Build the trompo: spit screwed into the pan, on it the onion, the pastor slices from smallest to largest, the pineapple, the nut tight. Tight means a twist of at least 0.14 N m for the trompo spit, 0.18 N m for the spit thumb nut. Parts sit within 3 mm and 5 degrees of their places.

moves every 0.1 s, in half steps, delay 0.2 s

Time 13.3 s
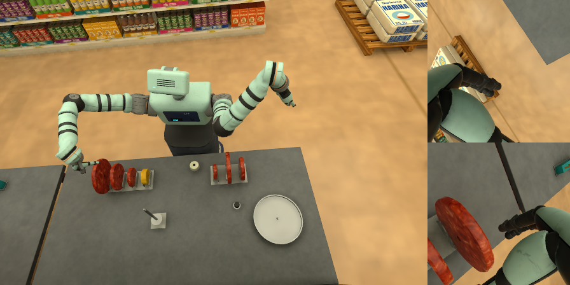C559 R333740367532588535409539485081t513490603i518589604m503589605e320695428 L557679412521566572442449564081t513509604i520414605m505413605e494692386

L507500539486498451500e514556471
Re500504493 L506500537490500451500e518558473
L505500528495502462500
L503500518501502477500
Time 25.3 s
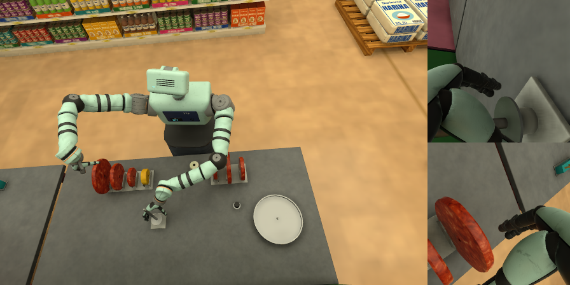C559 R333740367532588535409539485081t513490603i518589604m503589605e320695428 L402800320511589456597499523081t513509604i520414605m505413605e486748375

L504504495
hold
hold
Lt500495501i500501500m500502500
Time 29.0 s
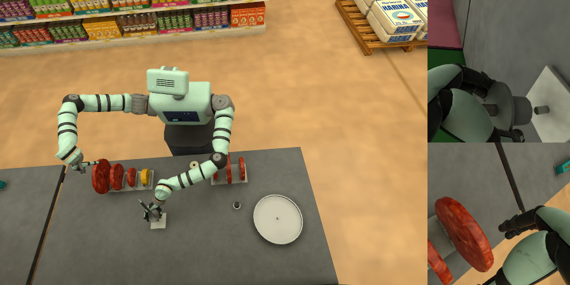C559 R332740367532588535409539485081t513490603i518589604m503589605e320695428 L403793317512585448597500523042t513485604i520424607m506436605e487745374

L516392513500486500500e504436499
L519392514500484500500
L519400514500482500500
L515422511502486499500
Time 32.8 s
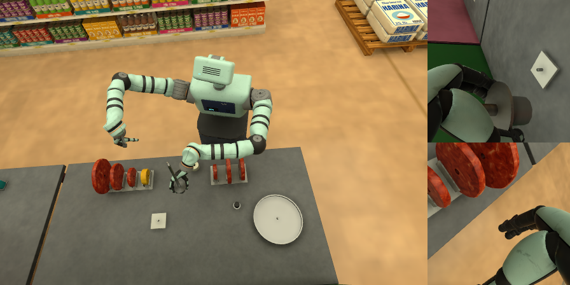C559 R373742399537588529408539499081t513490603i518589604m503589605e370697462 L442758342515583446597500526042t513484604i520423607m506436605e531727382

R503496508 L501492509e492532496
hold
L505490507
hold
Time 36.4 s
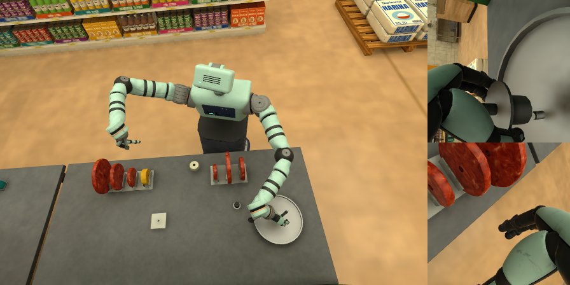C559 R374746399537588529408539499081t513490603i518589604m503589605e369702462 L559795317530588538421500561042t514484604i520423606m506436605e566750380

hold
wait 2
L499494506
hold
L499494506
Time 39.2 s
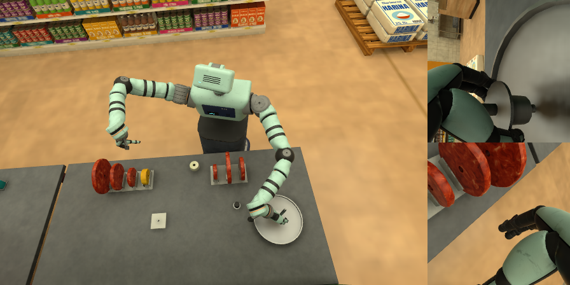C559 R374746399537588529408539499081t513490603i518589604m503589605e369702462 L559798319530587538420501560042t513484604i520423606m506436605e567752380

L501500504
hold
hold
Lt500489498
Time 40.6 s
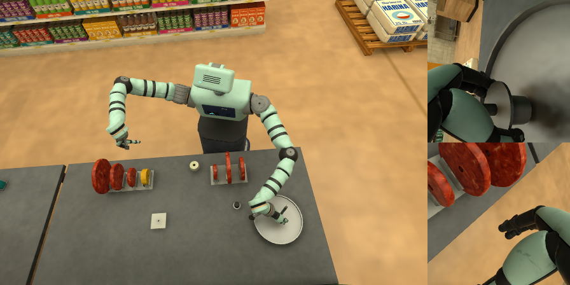C559 R374746399537588529408539499081t513490603i518589604m503589605e369702462 L559802319526591531422502562042t514484604i519422606m505436605e573753382

L501496504500562500500
L501496502500566500500
L499496503499566503500
L501496504499566503500
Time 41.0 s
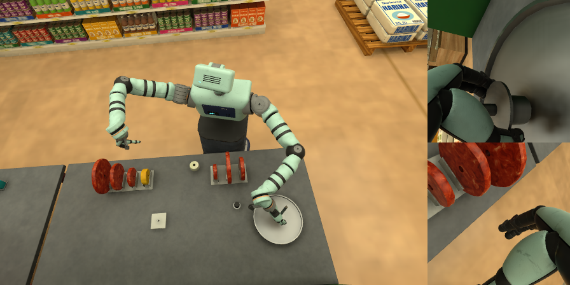C559 R374746399537588529408539499081t513490603i518589604m503589605e369702462 L560802319536591519451502587042t514484604i519422606m505436605e583754387

L501496502500566500500
L501496502500564500500
L499496503501564502500
L499496503501566502500
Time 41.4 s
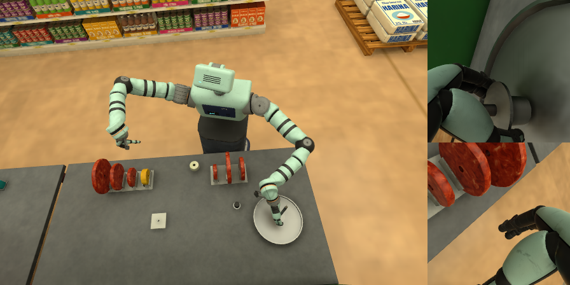C559 R374746399537588529408539499081t513490603i518589604m503589605e369702462 L560802319541591498500502600043t513485604i519422606m505436605e595753396

L499496503501566502500
L499496503501566502500e520480522
L499496503500566500500
L499496503500566500500
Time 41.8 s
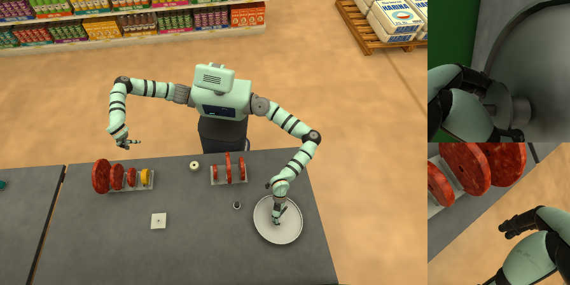C559 R374746399537588529408539499081t513490603i518589604m503589605e369702462 L561802318535591480548501588043t513485604i519423606m505436605e603749403

L498496501500566500500
L500496500500566500500
L498496501500566500500
L498496501500568500500
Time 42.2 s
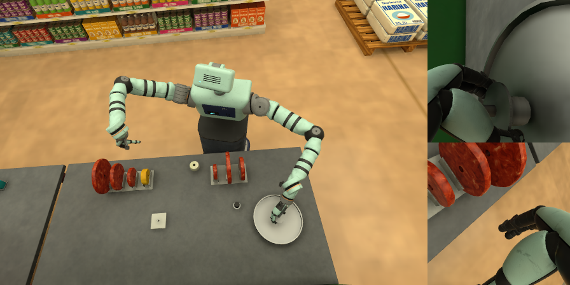C559 R374746399537588529408539499081t513490603i518589604m503589605e369702462 L560802317521592466584501554042t513485604i519423606m505437605e606747407

L497496502498566501500
L497496502498562501500
L497496502500550500500
L497496502502532499500
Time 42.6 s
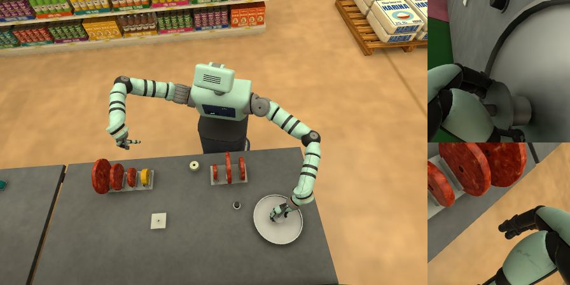C559 R374746399537588529408539499081t513490603i518589604m503589605e369702462 L560802317501591459600502506043t514485604i519423606m505437605e603754403

L496494505501516497500
hold
hold
L498496504t499493499i500501500m500505498
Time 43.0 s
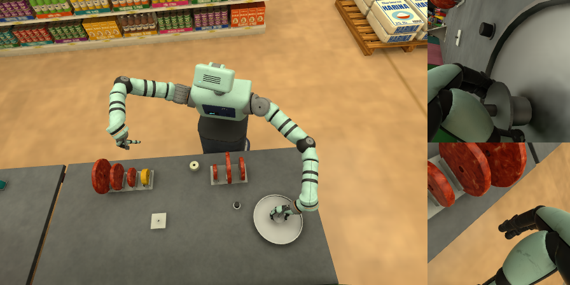C559 R374746399537588529408539499081t513490603i518589604m503589605e369702462 L560802317489591461598503480043t513485604i519423606m506437605e597757398

Lt500498500i500501500m500502500
Lt500501500i500499500m500499500
Lt500501500i500498500m500499500
Lt500501500i500497500m500498500
Lt500501500i500497500m500497500
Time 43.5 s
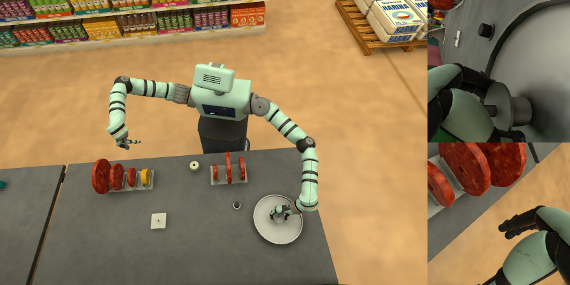C559 R374746399537588529408539499081t513490603i518589604m503589605e369702462 L560802317490591461598502479045t513487604i519423606m506437605e597757398

Lt500507500i500494499m500492500
Lt500516500i500493499m500483500
Lt500518499i501494498m500484500
L499498503t500511500i501496499
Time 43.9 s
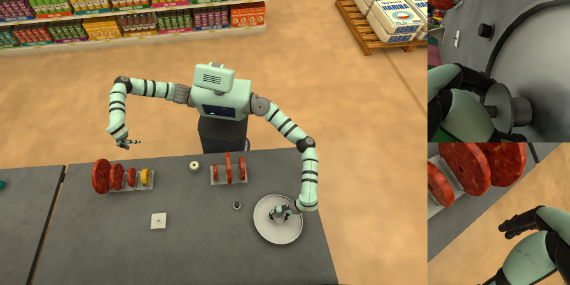C559 R374746399537588529408539499081t513490603i518589604m503589605e369702462 L559802317490591461598502479056t513492604i519417606m506430605e597757398

Lt500503500
hold
L499496503t500496500i500505501m500503500
L499494503t500496500
L499490506499498498500i500506500
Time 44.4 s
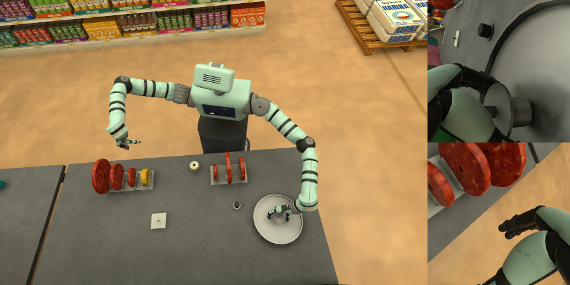C559 R374746399537588529408539499081t513490603i518589604m503589605e369702462 L559802317490591461598502480078t513505604i520412605m506417605e597757398

L498486508497494499500i500503500
L498486508497486499500t500495500m500503500
L497490507499458498500t499500500i500502500m500501500
L498492504499430498500
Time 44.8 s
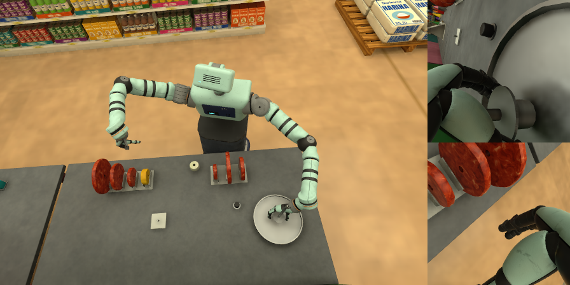C559 R374746399537588529408539499081t513490603i518589604m503589605e369702462 L559800317492591459599501483069t513501604i520419605m506420605e599756399

L498494504499418498500i500501500m500499500
L495494503500416500500t500501500
L494496502498416501500
L494498502498416501500
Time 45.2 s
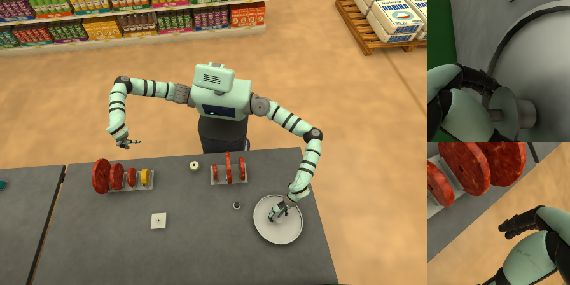C559 R374746399537588529408539499081t513490603i518589604m503589605e369702462 L559800318516591462594499535068t512501604i520420605m506421605e605750406

L496496501498414501500
L498494497497404499500e463512457
L498494494498396497500
L499494496498392497500
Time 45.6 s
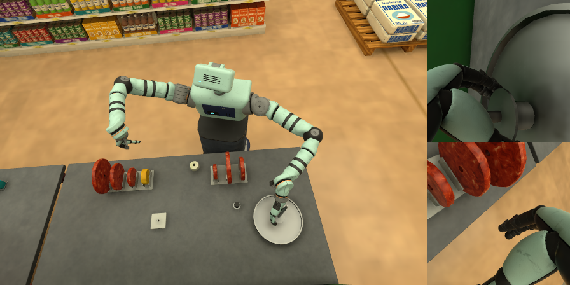C559 R374746399537588529408539499081t513490603i518589604m503589605e369702462 L559800318535591479553499585069t512502604i520420605m506420605e604746404

L499494496499392498500
L499494496501394497500
L502494499499394496500
L502494499499394496500e390498447
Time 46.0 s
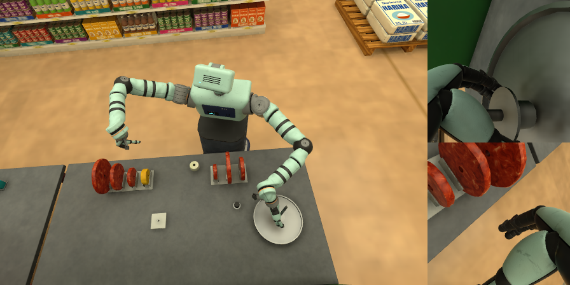C559 R374746399537588529408539499081t513490603i518589604m503589605e369703462 L559800318539591511474499597069t513502604i520420605m506420605e591750392

L502494499501400497500
L501492502501424497500
L501494504501450497500t500497500i500502500m500503500
L501496504499474498500t500495500i500505500m500505500
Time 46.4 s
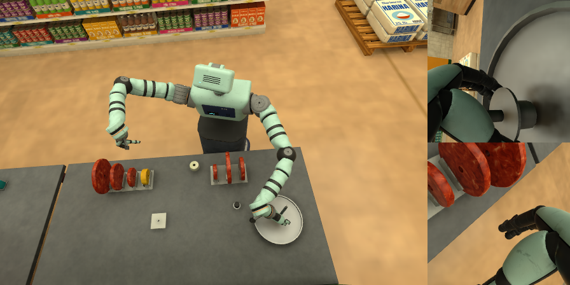C559 R374746399537588529408539499081t513490603i518589604m503589605e369703462 L559800318521591536415499552069t512502604i520420605m506420605e569750381

Lt500495500m500505500
Lt500495500i500505500m500505500
Lt500495500i500505500m500505500
L501496504t500495500i500505500m499500500
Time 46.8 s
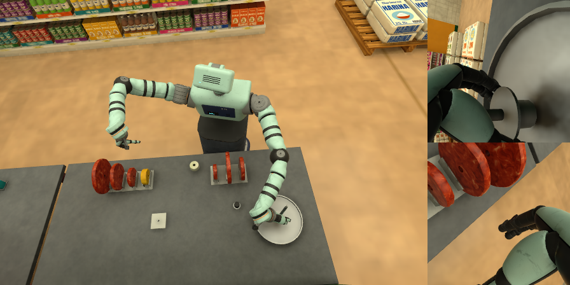C559 R374746399537588529408539499081t513490603i518589604m503589605e369703462 L559799318515591539407500537060t513497604i520425605m506425605e560750379

Lt500495500i500505500m500499500
Lt500498500i500501500m500501500
Lt500494500i500502500m500506500
Lt501488499i499505500m500508499
Lt501486499i499507500m500508499
Lt501486499i499508500m500509499
Lt501486499
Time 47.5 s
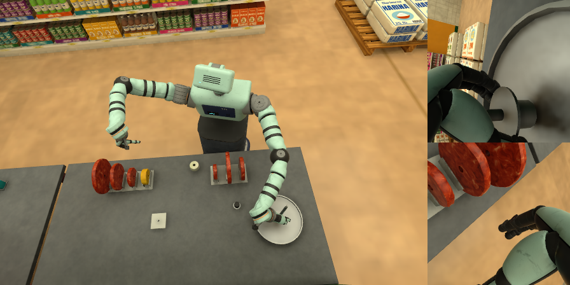C559 R374746399537588529408539499081t513490603i518589604m503589605e369703462 L559800318516591539407500537051t513492604i520429605m505427605e560750379

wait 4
L501492504
hold
hold
L501492504500514500500
L499492506500532500500
L499492506499554498500
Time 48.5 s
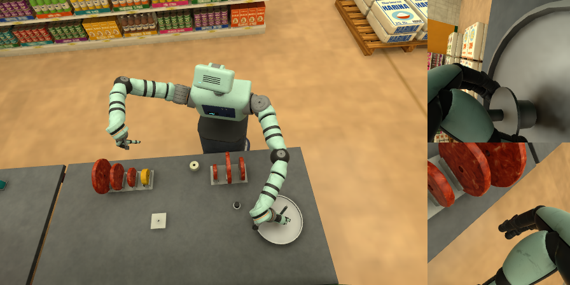C559 R374746399537588529408539499081t513490603i518589604m503589605e369703462 L559800318516591539408500538050t513492604i520430606m506428606e561750379

L499494506500574500500
L497494507500584500500
L497494507500588500500t499485498i500506499
L497494507500588500500
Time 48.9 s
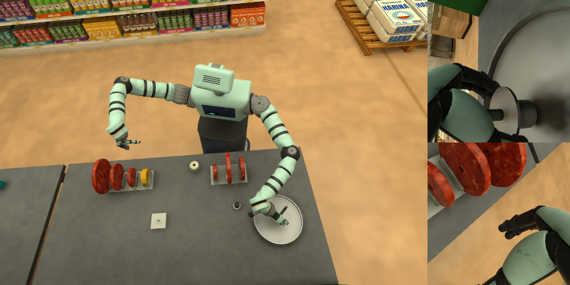C559 R374746399537588529408539499081t513490603i518589604m503589605e369703462 L559800318532591527435500576050t514492604i520430606m506428606e574751383

L499492506500588500500
L499492506499588503500
L499494506499590503500
L500494507500590500500
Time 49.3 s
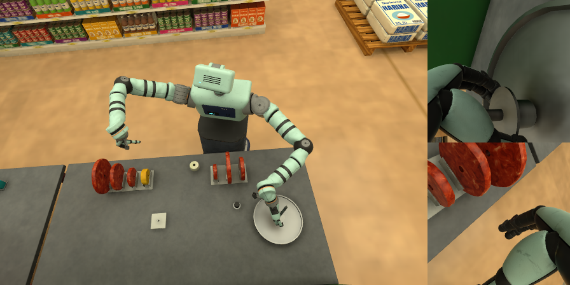C559 R374746399537588529408539499081t513490603i518589604m503589605e369703462 L559800318543590502497500600049t513491604i520431605m506428606e591751392

L502494506501588502500e542476544
L501494504501588504500
R498498504 L501492504499586503500
L502492503499584503500
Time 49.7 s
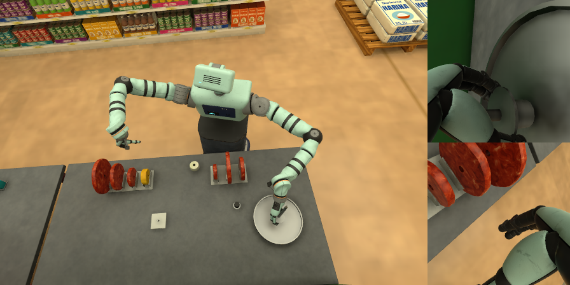C559 R374746399537588529408539499081t513490603i518589604m503589605e369703462 L559800318534591475561498579047t512490604i520432605m505429606e603746403

L503492501498584501500
L501492502498584501500
L499490503499584503500
L499490503499570503500
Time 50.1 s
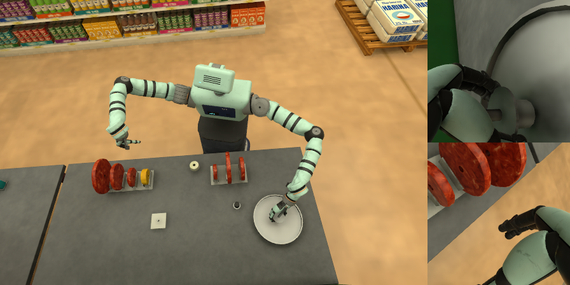C559 R374746399537588529408539499081t513490603i518589604m503589605e369703462 L560800318512591460596499526047t513490604i520432605m505430606e606747406

L498490504498548501500t499489499i499504500m500505498
L496490505500524500500t499495500i499502500m500502499
L496490505500508500500t500501500i499500500m499500500
Li500499500m500499500
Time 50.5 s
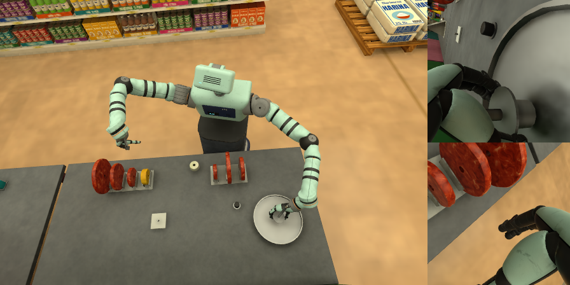C559 R374746399537588530408539499081t513490603i518589604m503589605e369703462 L560800318492591458598501482048t514491604i521432605m506429605e601754401

Lt500501500i500498500m500498500
L498494504t499500500i500498500m500498500
Lt499502500i500495500m500496500
Lt498507500i499489500m500492500
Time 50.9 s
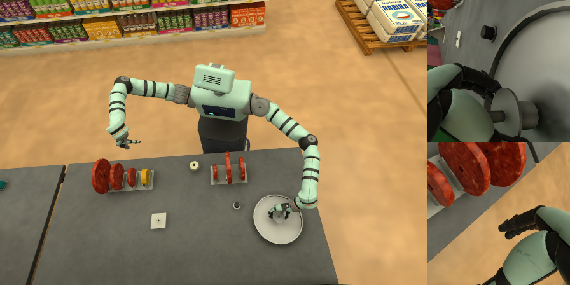C559 R374746399537588529408539499081t513490603i518589604m503589605e369703462 L559799318491590458598501480054t514495604i521430605m505427606e600755400

Lt498508500i499491500m500494500
Lt499505500
Lt500501500i500499500
L499498503502488499500t500499500
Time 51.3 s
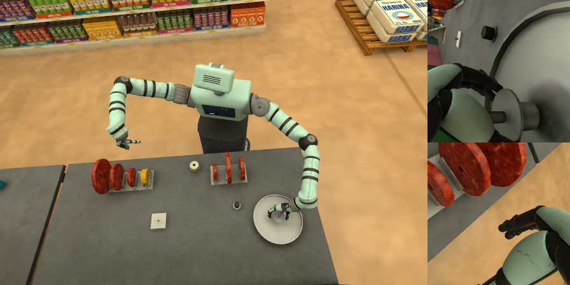C559 R374746399537588529408539499081t513490603i518589604m503589605e369703462 L559799318491591459598501480070t513502604i520420605m505420606e600755400

L499496503502470499500
L499496503499442498500t500499500
L498498504499418498500
L497496502499412498500
